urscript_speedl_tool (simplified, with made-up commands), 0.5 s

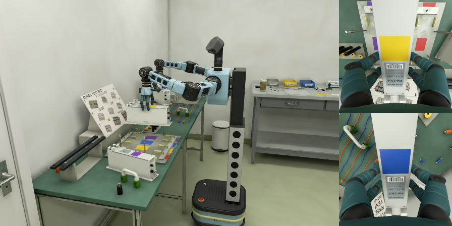R -88 478 2222, 0 100 0, -89 0 -45, 51, tips 19 -33 130, 19 34 131, -19 34 131, -19 -33 131. L -144 461 1608, 0 100 0, -26 0 -97, 51, tips 19 32 130, 19 -35 131, -19 -35 131, -19 32 131. Base. Camera 725, 0 30 95, 100 1 0

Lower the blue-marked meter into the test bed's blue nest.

right: speedl(in_tool([-0.001, 0.000, 0.000, 0.00, 0.00, 0.00]), a=5)
right: rq_move(173)
right: set_thumb([0.000, 0.000, 0.000])
right: set_index([0.000, 0.000, 0.000])
right: set_middle([0.000, 0.000, 0.000])
right: set_ring([0.000, 0.000, 0.000])
left: speedl(in_tool([-0.031, 0.093, 0.158, 0.01, -0.04, 0.00]), a=5)
left: rq_move(172)
left: set_thumb([0.000, 0.000, 0.000])
left: set_index([0.000, 0.000, 0.000])
left: set_middle([0.000, 0.000, 0.000])
left: set_ring([0.000, 0.000, 0.000])
set_base([0.000, 0.000, 0.000])
